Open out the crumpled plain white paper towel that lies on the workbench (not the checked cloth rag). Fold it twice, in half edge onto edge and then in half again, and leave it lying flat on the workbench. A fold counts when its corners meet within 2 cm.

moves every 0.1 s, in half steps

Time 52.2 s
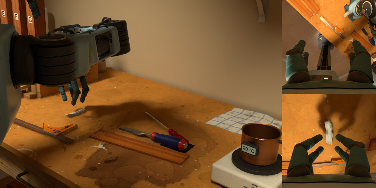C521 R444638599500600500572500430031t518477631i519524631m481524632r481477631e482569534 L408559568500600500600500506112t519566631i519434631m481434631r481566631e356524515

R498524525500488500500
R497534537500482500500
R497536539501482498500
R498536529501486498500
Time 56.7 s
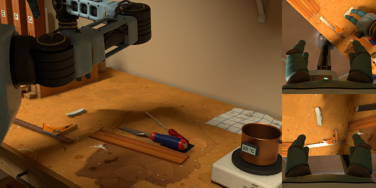C521 R445608582500600500572500430111t518434631i519566631m481566631r481434631e496557525 L408559568500600500600500506112t519566631i519434631m481434631r481566631e356524515

hold
hold
hold
hold
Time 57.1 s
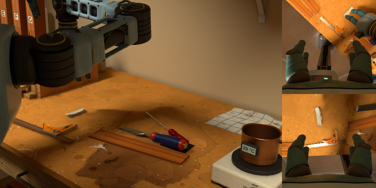C521 R445608582500600500572500430111t518434631i519566631m481566631r481434631e496557525 L408559568500600500600500506112t519566631i519434631m481434631r481566631e356524515

hold
hold
hold
hold
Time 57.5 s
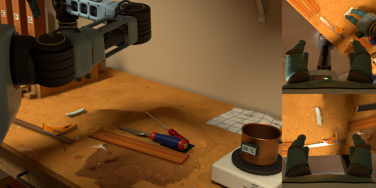C521 R445608582500600500572500430111t518434631i519566631m481566631r481434631e496557525 L408559568500600500600500506112t519566631i519434631m481434631r481566631e356524515

done
